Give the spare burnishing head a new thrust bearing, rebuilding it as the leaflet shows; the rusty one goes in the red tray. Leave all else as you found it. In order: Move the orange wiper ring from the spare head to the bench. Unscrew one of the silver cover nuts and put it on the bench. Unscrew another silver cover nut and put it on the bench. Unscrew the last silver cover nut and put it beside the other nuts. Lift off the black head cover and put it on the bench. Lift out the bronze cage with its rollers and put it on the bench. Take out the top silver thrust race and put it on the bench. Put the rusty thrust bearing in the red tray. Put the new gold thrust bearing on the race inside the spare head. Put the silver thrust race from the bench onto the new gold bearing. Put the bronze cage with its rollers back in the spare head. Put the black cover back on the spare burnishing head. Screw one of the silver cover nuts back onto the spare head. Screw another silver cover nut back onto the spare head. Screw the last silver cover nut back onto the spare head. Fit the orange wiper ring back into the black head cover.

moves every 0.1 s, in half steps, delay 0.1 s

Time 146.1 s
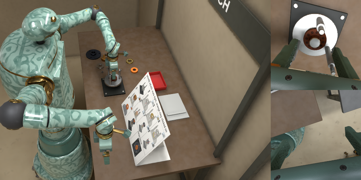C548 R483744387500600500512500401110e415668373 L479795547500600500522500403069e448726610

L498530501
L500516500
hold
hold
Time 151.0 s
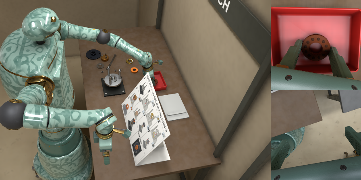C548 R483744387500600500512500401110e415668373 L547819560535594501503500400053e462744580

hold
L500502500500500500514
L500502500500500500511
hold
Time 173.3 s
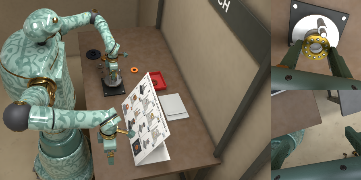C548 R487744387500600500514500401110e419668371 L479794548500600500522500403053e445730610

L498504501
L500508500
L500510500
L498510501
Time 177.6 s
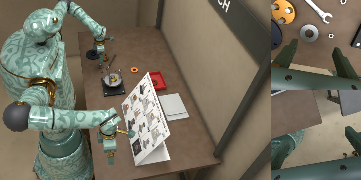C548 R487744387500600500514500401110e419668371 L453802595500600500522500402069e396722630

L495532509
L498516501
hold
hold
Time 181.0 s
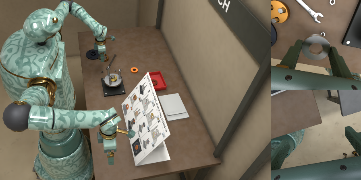C548 R487744387500600500514500401110e419668371 L459790584500600500522500403053e405722630

L536416433
L540434422
L547454414
L551478405
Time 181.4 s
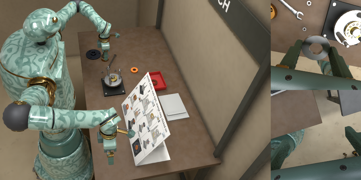C548 R487744387500600500514500401110e419668371 L468776568500600500522500403053e424719625

L550494404500500500500
L543502416
L534506434
L521516461
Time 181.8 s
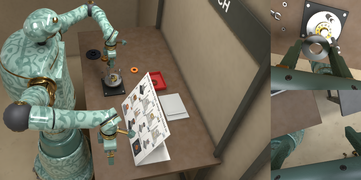C548 R487744387500600500514500401110e419668371 L478776550500600501523501403053e444719613

L510522484
L503516496
hold
hold
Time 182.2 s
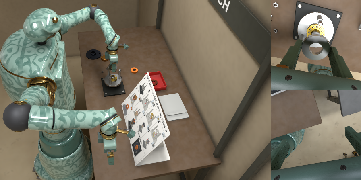C548 R487744387500600500514500401110e419668371 L479779548500600500522500403053e445721611

hold
L498512501
L498528501
L498550501
L497562499
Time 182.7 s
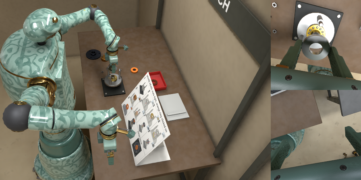C548 R487744387500600500514500401110e419668371 L479783548500600500522500403053e445725611

L498554501
L500538500
L500518500
hold
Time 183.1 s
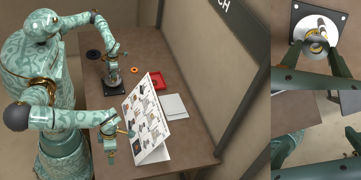C548 R487744387500600500514500401110e419668371 L479794548500600500522500403053e445730610

L498498501
hold
hold
L500504500
L500508500
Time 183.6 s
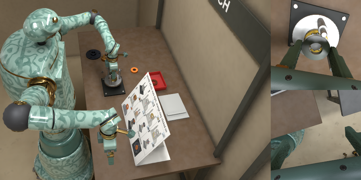C548 R487744387500600500514500401110e419668371 L479794548500600500522500403053e445730610

L500508500
L498508501
L498510501
L500510500
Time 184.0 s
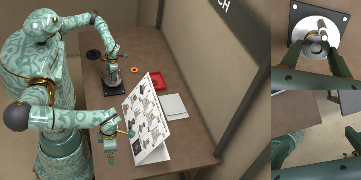C548 R487744387500600500514500401110e419668371 L479797548500600500522500403053e444732610

L500510500
L500508500
L500506500
L500506500
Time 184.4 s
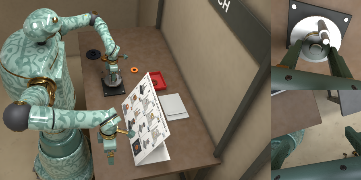C548 R487744387500600500514500401110e419668371 L479799548500600500522500403053e444733610

hold
hold
L500502500500500500516
hold
hold
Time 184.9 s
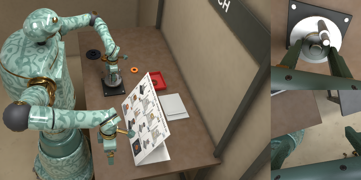C548 R487744387500600500514500401110e419668371 L479799548500600500522500403067e444733610

hold
hold
hold
L497486499
L498468501
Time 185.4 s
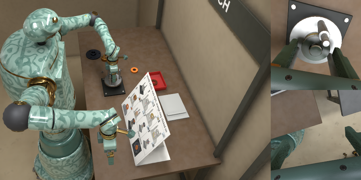C548 R487744387500600500514500401110e419668371 L479798548500600500522500403069e444733610

L500440500
L500418500
L499414503
L496422511
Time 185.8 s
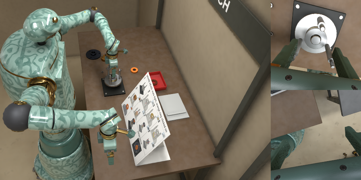C548 R487744387500600500514500401110e419668371 L479783548501600500523500403069e445723612

L489446532
L483470555501500502505
L476488581
L471496599
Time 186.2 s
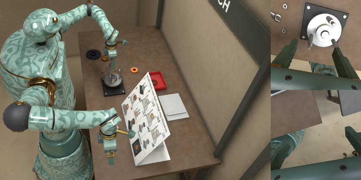C548 R487744387500600500514500401110e419668371 L476775559500600500522500403069e435718619

L467506605
L467516605500500500505
L469532600500500500497
L472546597
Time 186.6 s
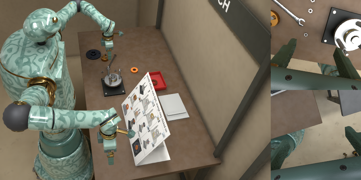C548 R487744387500600500514500401110e419668371 L469779581500600500522499403071e414719628

L471554595
L472556592
L472556592
L473556589
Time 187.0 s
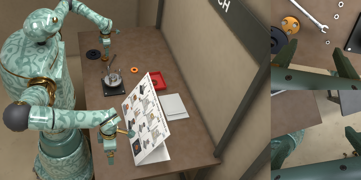C548 R487744387500600500514500401110e419668371 L463791602500600500522500402071e399720630

L475554580
L481552565
L490544538
L495532513
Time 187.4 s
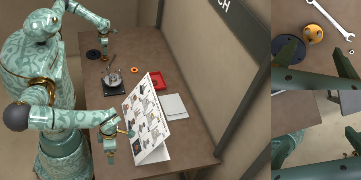C548 R487744387500600500514500401110e419668371 L459802616500600500522500402071e394720630

L499518503
hold
hold
L499498498
L499500498
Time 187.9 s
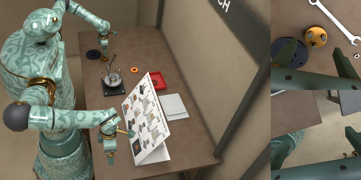C548 R487744387500600500514500401110e419668371 L458805616500600500522500402071e394720630

L500508500
L500520500
L500534500
L500544500
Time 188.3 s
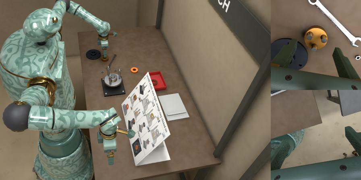C548 R487744387500600500514500401110e419668371 L459809616500600500522500402071e396722630

L500544500
L500540500
L500532500
L500524500
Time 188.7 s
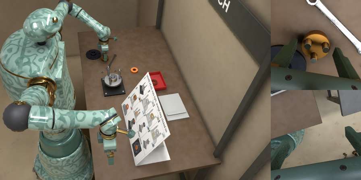C548 R487744387500600500514500401110e419668371 L459818616500600500522500402071e399725630

L500512500
hold
hold
L499500498500500500460
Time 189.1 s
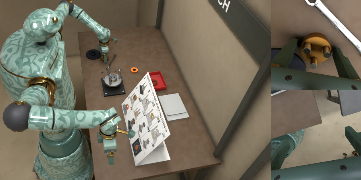C548 R487744387500600500514500401110e419668371 L459819616500600500522500402071e400725630

L500500500500500500460
L500500500499500498460
L500500500500500500490
L500500500500500500490
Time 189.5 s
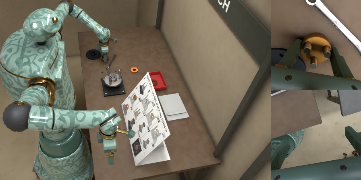C548 R487744387500600500514500401110e419668371 L459819616500600501522501402055e400725630

L500500500500500500490
hold
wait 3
L500486500
L499470498
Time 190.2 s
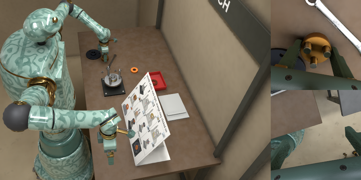C548 R487744387500600500514500401110e419668371 L459819616500600500522500402055e400725630

L501442493
L505418482
L514410460
L519416435
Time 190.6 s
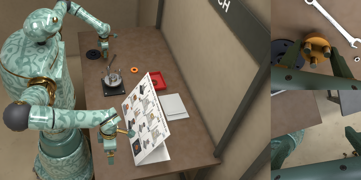C548 R487744387500600500514500401110e419668371 L460804612500600501522500402055e396721630

L524424421
L525428416
L524428414
L524428412e559494493
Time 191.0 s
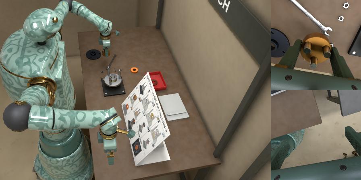C548 R487744387500600500514500401110e419668371 L465789595500600501522501403055e403721630

L525430412e569486490
L527434411e579488483
L528448403e587490477
L530462398
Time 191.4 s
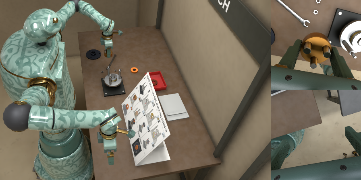C548 R487744387500600500514500401110e419668371 L471776575500600500522500403055e420719626

L530480394
L529494396
L524502410
L520504428
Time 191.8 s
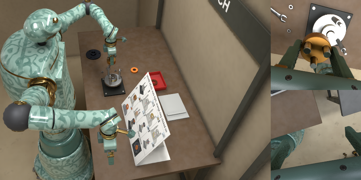C548 R487744387500600500514500401110e419668371 L477774554500600500522501403055e440718616

L512510456
L504516480
L500512496
hold
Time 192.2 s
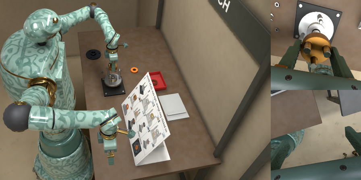C548 R487744387500600500514500401110e419668371 L479777548500600500522500403055e445720612

hold
L499496498
L499498498
L500504500
L498514501
